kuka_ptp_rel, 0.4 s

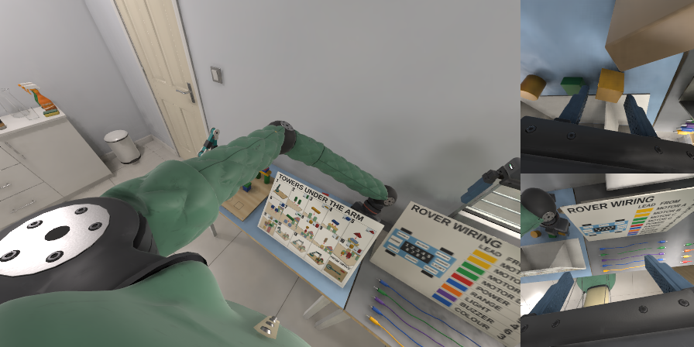R joints 74 60 -62 122 90 -106 60, 643 -303 1156, 0 0 -100, 0 -100 0, 110. L joints 78 8 -113 75 103 -87 37, 694 -81 761, -44 25 -86, -49 -87 0, 55. Torso joints 749. Base. Head 33 44. Camera 134 39 1512, 60 40 -70, 55 -84 -1

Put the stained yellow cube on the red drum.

R: PTP_REL {A1 -0.05, A2 0.05, A3 0.00, A4 0.05, A5 -0.03, A6 0.05, A7 -0.01}
L: PTP_REL {A1 -0.95, A2 -0.43, A3 -0.34, A4 -1.12, A5 -0.53, A6 0.53, A7 -0.48}
